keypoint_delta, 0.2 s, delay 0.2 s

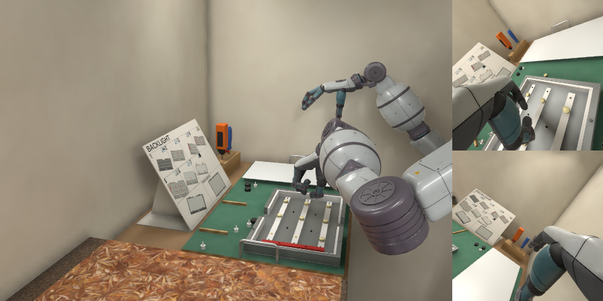R 381 324 1639, -37 93 9, -90 -38 20, 119, tips 21 -14 152, 30 130 154, 6 130 155. L 259 522 1247, -6 99 -9, 60 -3 -80, 7, tips 24 -39 133, 26 -78 135, 8 -54 93. Base. Camera 599, 0 28 96, 100 1 0

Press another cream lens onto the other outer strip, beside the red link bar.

R500501500500500500500500500t500500500i500500500m500500500 L504503607504497488486497482t501500500i500500500m500500500 B500500500
